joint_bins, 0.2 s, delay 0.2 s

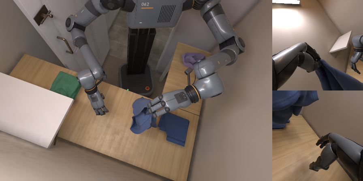R joints -10 49 -6 120 45 -58 20, 495 -313 1019, -2 19 -98, 99 13 0, 69, tips 17 4 124, 27 89 125, 6 89 124, -16 90 121. L joints 63 41 -41 101 93 -43 -16, 607 -94 1338, 16 -55 -82, -22 78 -58, 0, tips 17 -44 121, 24 -58 124, 6 -56 124, -13 -52 121. Torso joints 834. Base. Camera 718 -217 1887, -32 11 -94, 11 99 8

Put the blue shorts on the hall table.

132 130 136 132 143 121 132 184 128 128 128 128 128 128 128 128 128 128 128 128 132 121 136 110 150 99 99 1 128 128 128 128 128 128 128 128 128 128 128 128 128 128 128 128
